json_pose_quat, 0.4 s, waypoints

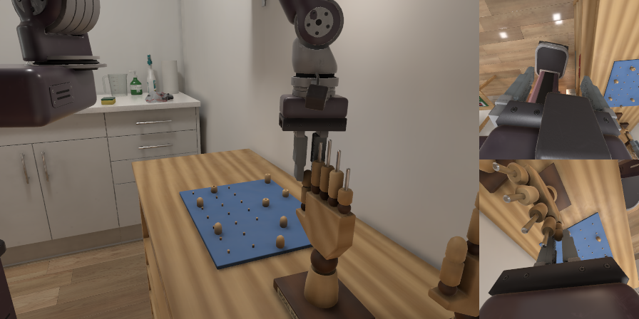R -73 -598 212, 0 1 -100, 7 100 1, 17. L 346 -48 276, 0 0 -100, 0 -100 0, 94. Base. Camera -555 -450 394, 95 -7 -31, -8 -100 0
{"right": {"position": [-0.073, -0.598, 0.212], "rotation": [0.000, -0.034, -0.999, -0.005], "gripper": 0.017}, "left": {"position": [0.346, -0.048, 0.276], "rotation": [0.000, -1.000, 0.000, -0.001], "gripper": 0.094}, "base": [0.000, 0.000, 0.000]}

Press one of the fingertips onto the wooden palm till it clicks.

{"right": {"position": [-0.073, -0.598, 0.206], "gripper": 0.000}}
